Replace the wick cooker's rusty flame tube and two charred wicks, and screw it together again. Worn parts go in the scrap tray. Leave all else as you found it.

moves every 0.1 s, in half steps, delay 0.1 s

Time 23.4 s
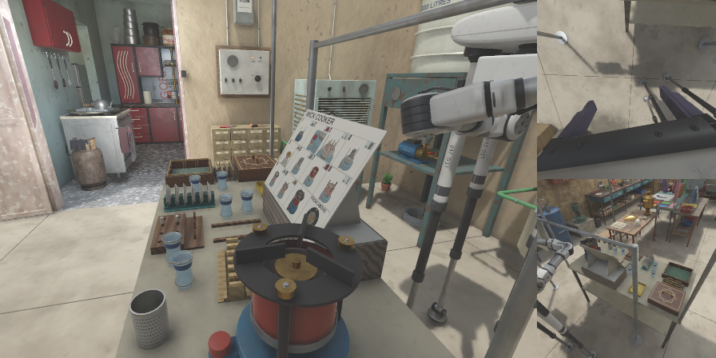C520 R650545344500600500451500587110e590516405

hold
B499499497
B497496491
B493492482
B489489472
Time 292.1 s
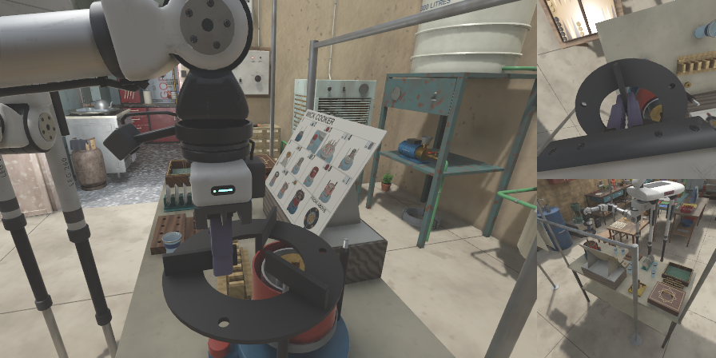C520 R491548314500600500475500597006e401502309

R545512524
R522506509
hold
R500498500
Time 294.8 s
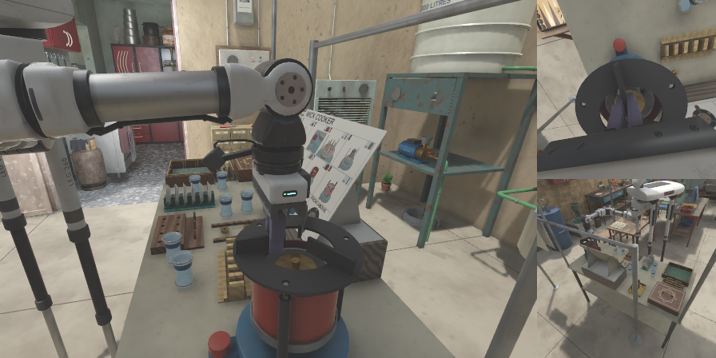C520 R504560338500600500476500597006e417507316

hold
hold
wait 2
R499500503
R501506502
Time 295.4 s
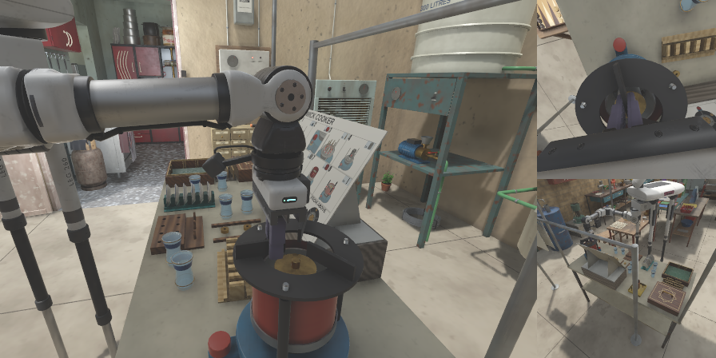C520 R504561338500600500476500597006e417508315

R501512502
R501514502
hold
hold
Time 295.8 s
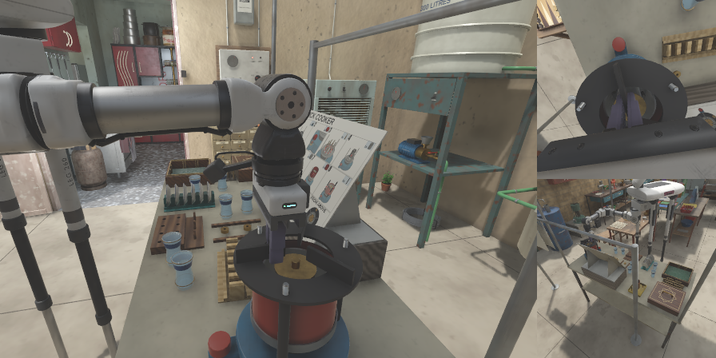C520 R504564338500600500476500597006e417509315

hold
hold
hold
R500504500500500500524
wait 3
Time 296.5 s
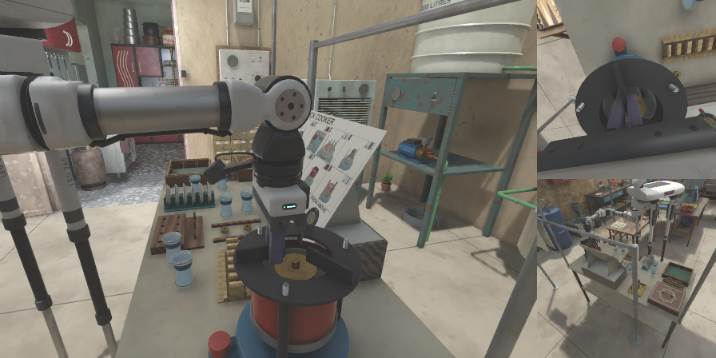C520 R504564338500600500476500597013e417509315

hold
hold
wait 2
R500476500
R501454502
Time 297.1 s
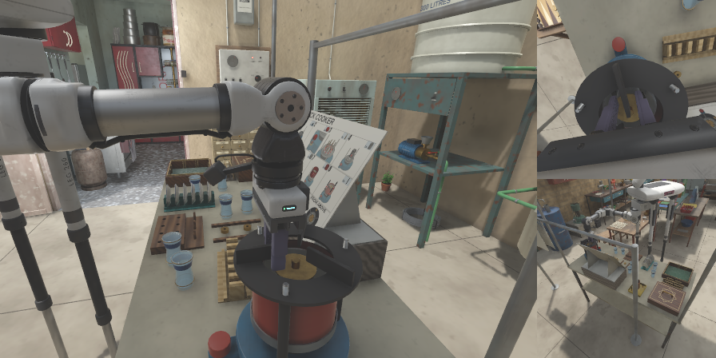C520 R504564338500600500476500597030e417508315

R500448506500498500500
R499454515500492500512
R500458534500474500500
R500460558500454500500
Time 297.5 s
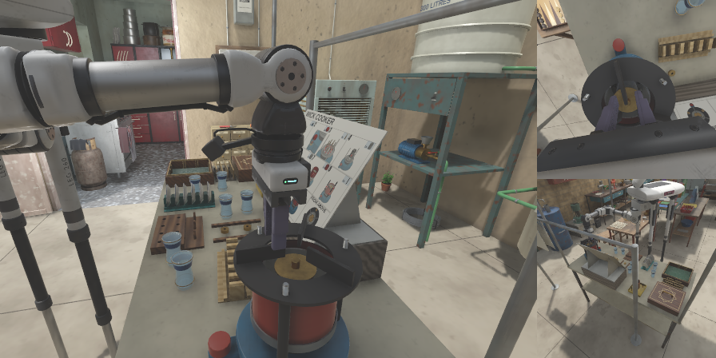C520 R504553340500600500471500596032e418503317

R499472584500432500500
R501490596500414500500
R503516597500404500500
R504538592500404500500
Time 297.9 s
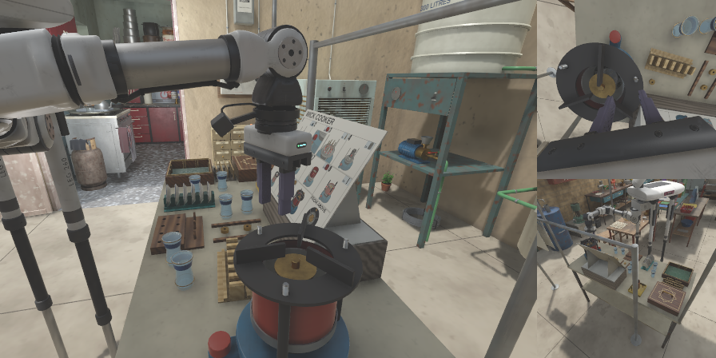C520 R505549356500600500432500574042e422502320

R503558584500404500500
R502568576500402500500
R500580564500402500500
R498588552500402500500
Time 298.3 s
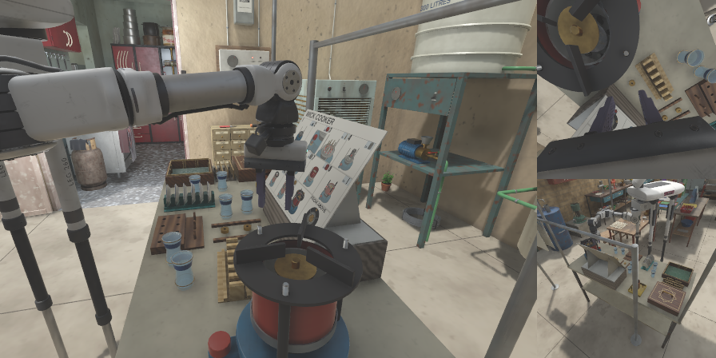C520 R505559374500600500401500511042e430509324

R499596539500404500500
R502600529500404500500
R501602521500402500500
R502602516500404500500e507558508
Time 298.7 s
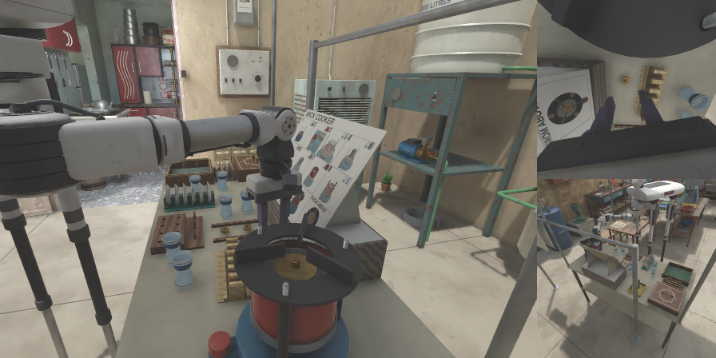C520 R506580383500600500418500443042e434520327

R498596511500416500500
R496584508500432500500
R497566503500456500500
R499548503500478500500
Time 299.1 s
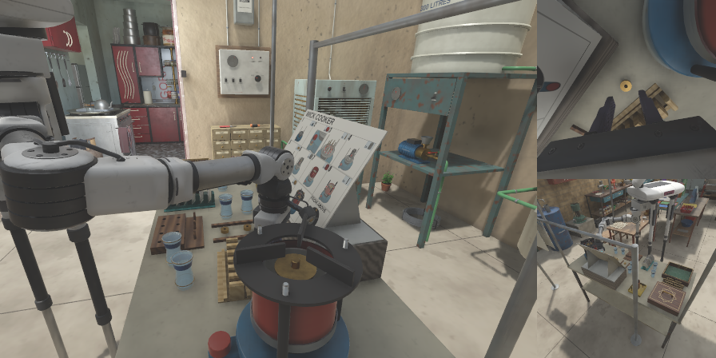C520 R505600386500600500466500406042e436531329

R501526502
R500508500500498500500
hold
hold
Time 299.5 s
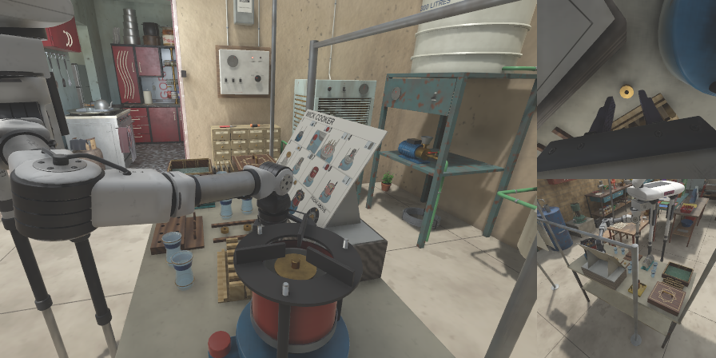C520 R505607386500600500476500403042e436534330

R500500500
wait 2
R502510499
R502522499
R502538499
R502546499
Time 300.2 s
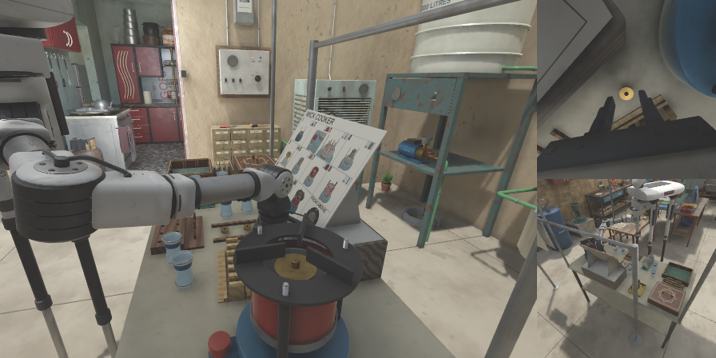C520 R505609386500600500476500403042e436535330

R500532500
hold
hold
R500500500502500499460
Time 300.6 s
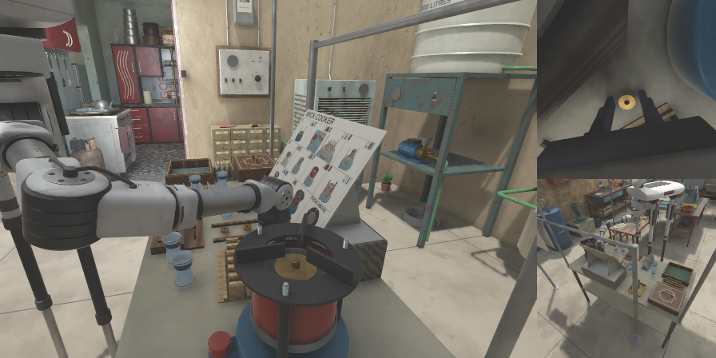C520 R505615386500600500476500403042e436538331

R500500500502500499460
R500500500500500500460
hold
R500500500500500500470
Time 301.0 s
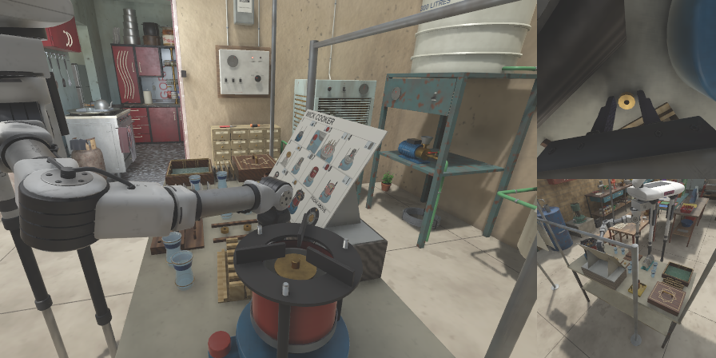C520 R505615386500600500476500403030e436538330

hold
hold
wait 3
R500490500
R500480500
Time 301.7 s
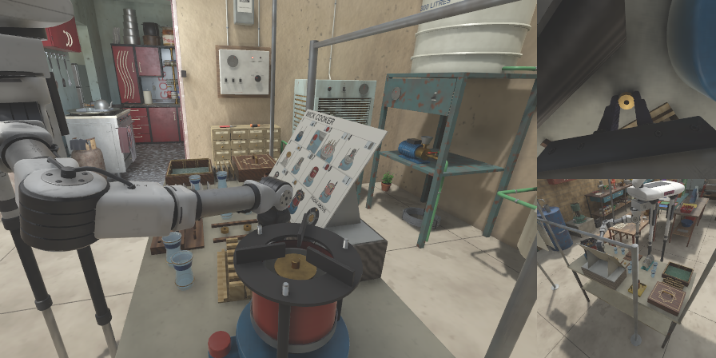C520 R505614386500600500476501403024e436538330

R500472500
R500474500
R500484500
R500494500
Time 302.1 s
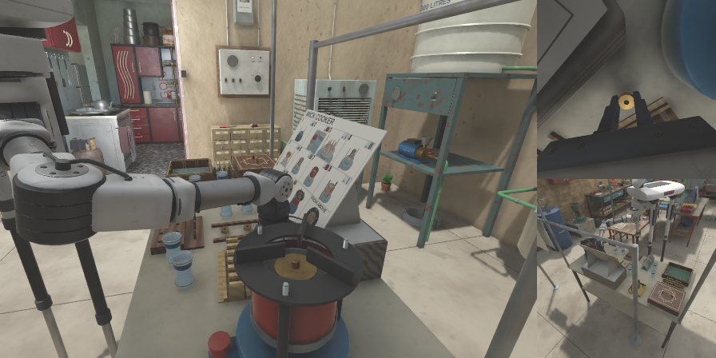C520 R505610386500600500476500403024e436535330

hold
hold
R498474501
R496448499e498482494
R493420498
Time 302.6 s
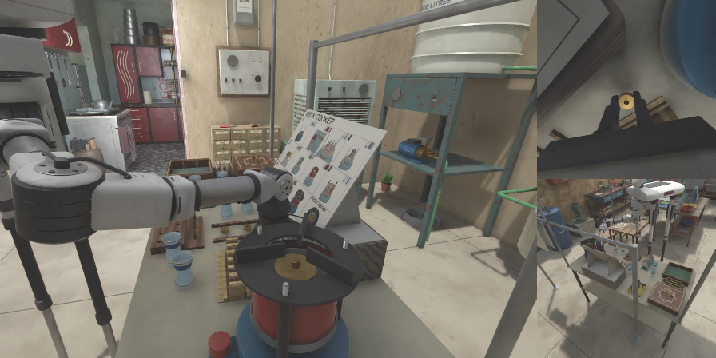C520 R505608386500600501476501403024e436534329

R491406499500498500500
R491396499
R490396497500498500500
R490396489
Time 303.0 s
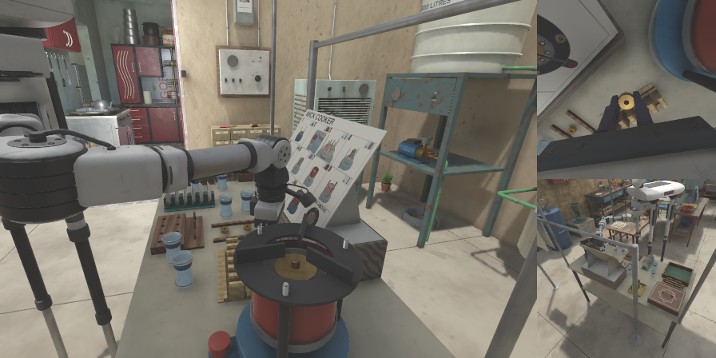C520 R504589386501600500477500403024e434525327

R492396479499498503500
R495400463499498503500
R499408449500496500500
R503422433
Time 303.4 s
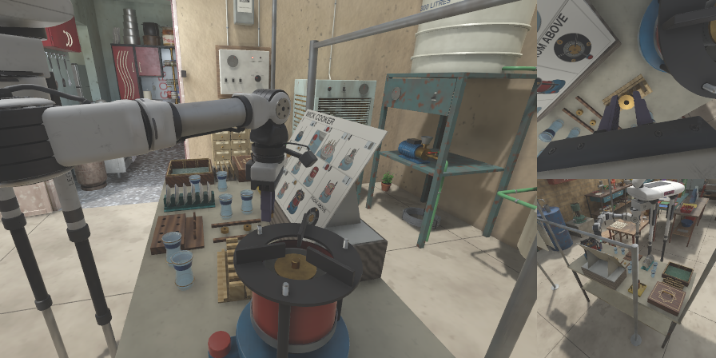C520 R502566381500600500478500402024e431514325

R507434421500498500500
R511452409
R513466402500498500500
R513480395
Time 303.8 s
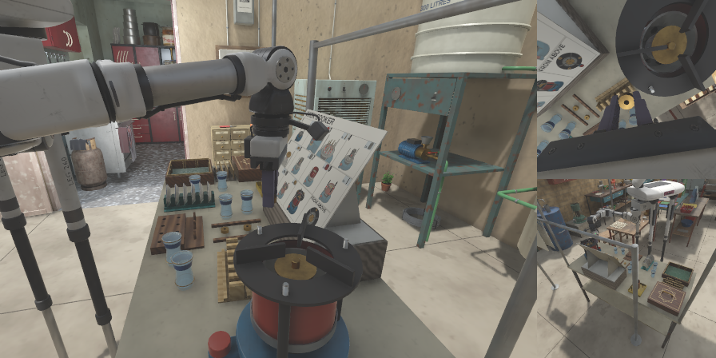C520 R503551362500600500480500402024e423507320

R512488393498498501500
R513496395498498501500
R515502396498498501500
R514508397500498500500
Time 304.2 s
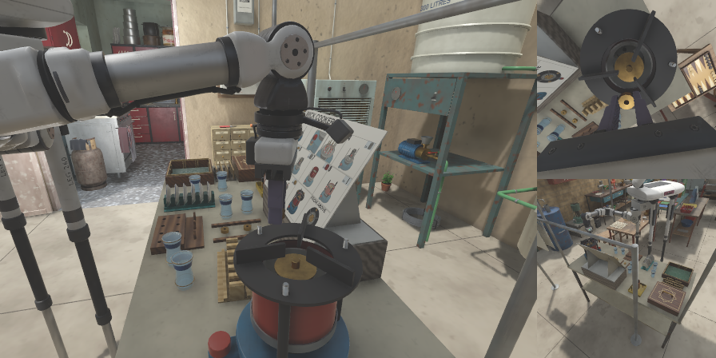C520 R505549342500600500482500402024e420507317

R511510402
R510508422
R507504449
R504502475
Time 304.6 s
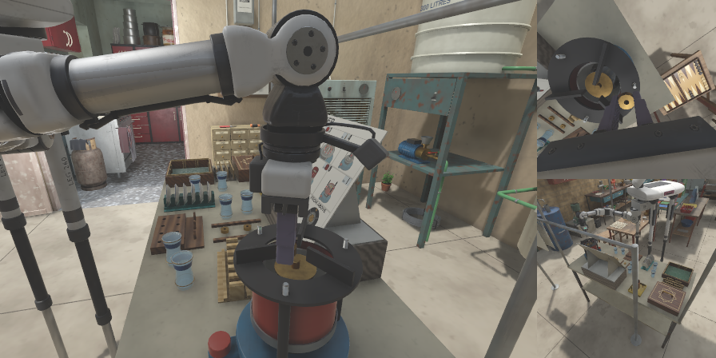C520 R507551322500600501483501402024e419508316

hold
hold
R500500500
hold
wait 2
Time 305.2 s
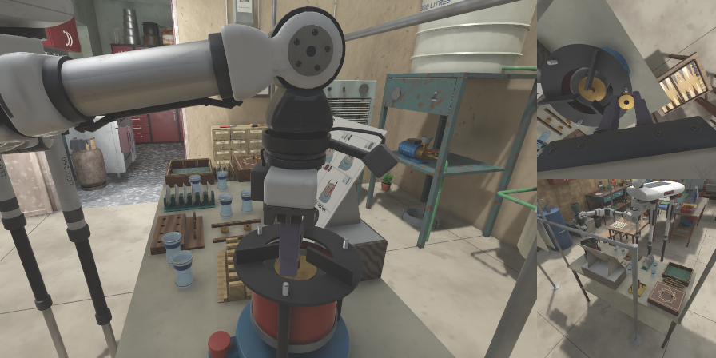C520 R508551319500600500483500402024e419508317

R498516501
R494530502
R494534502
R498526501
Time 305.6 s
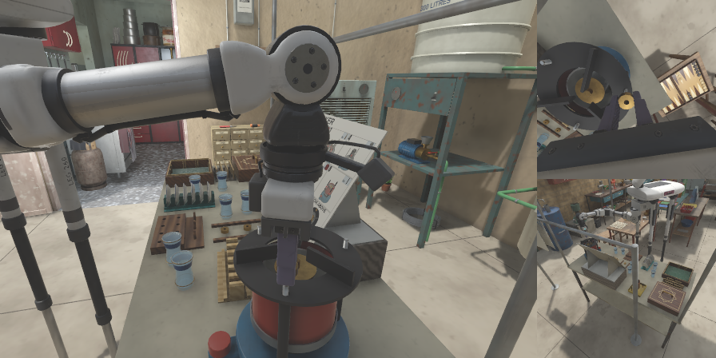C520 R507555319500600500482500402024e418510316

R501520502
R501518502
hold
hold
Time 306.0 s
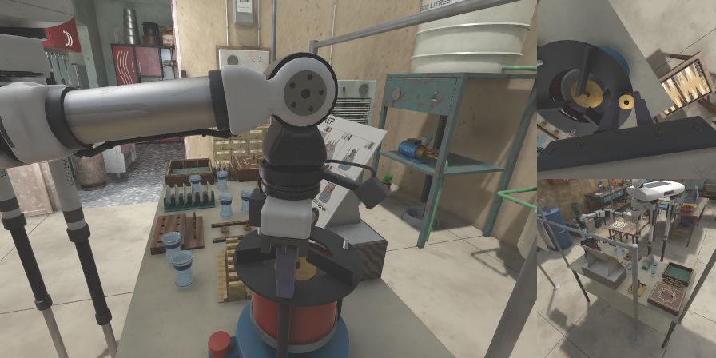C520 R507560320500600500483500402024e418512315

hold
hold
R499510498
R499518498500508500500
R500514500500548500500
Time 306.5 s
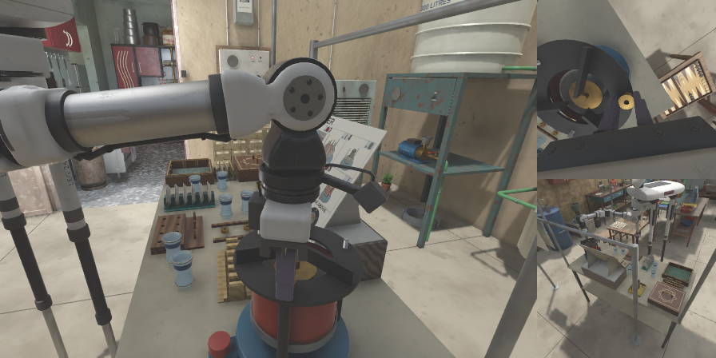C520 R507561320500600501481501402024e417513315

R499504498498592501500e500504500
R500504500500614500500
R500504500500620500500
R500504500500620500500
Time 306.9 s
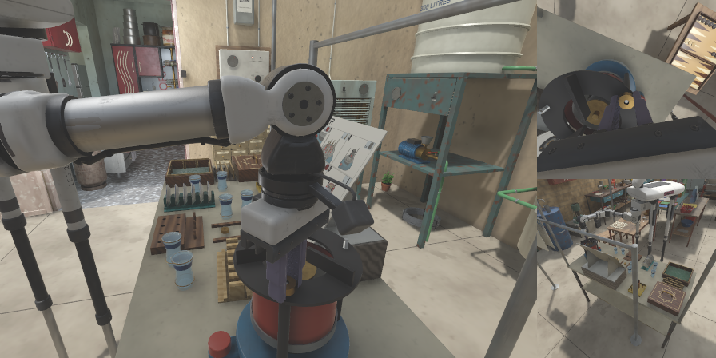C520 R507561320500600500426501433024e417514315

R500504500500620500500
R500504500500620500500
R500504500500620500500
R500504500500620500500
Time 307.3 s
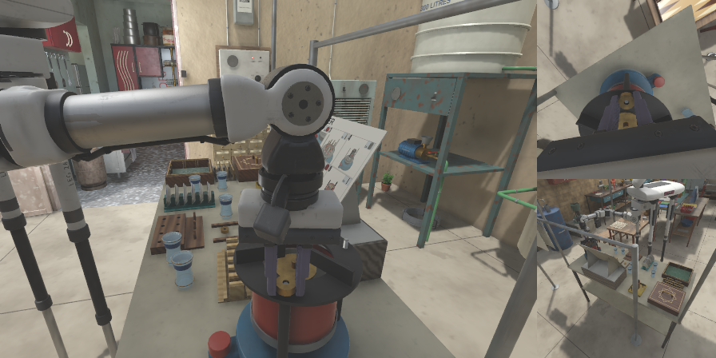C520 R507561320500600500401501513024e417512315

R500504500500620500500
R500504500500620500500
R500504500500620500500
R500504500502620499500
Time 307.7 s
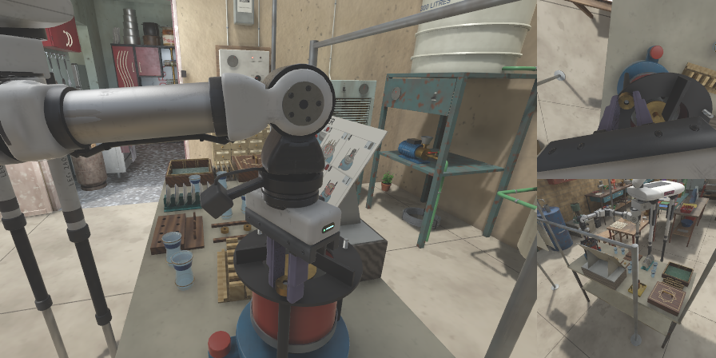C520 R507561319500600499446501584024e417511315

R500504500502620499500e502502499
R500504500500620500500
R500504500500620500500
R500504500500620500500
